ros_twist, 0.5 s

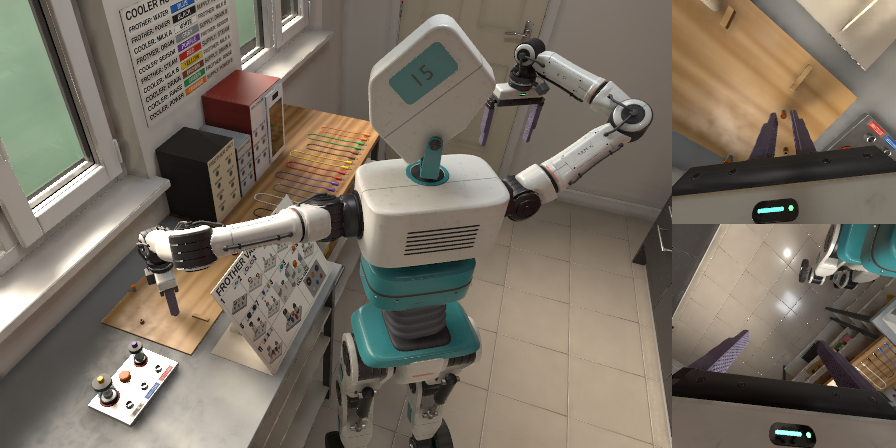R 330 -345 417, 0 0 -100, 0 100 0, 128. L 171 657 48, 0 0 -100, -97 -25 0, 24. Base. Camera -815 407 1156, 74 -16 -65, -19 -98 3

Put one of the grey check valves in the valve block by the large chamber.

right_twist: {linear: {x: 0.000, y: 0.000, z: 0.000}, angular: {x: 0.00, y: 0.00, z: 0.00}}
right_gripper: {position: 0.128}
left_twist: {linear: {x: 0.003, y: -0.001, z: -0.020}, angular: {x: 0.00, y: 0.01, z: 0.00}}
left_gripper: {position: 0.024}
cmd_vel: {linear: {x: 0.000, y: 0.000}, angular: {z: 0.000}}
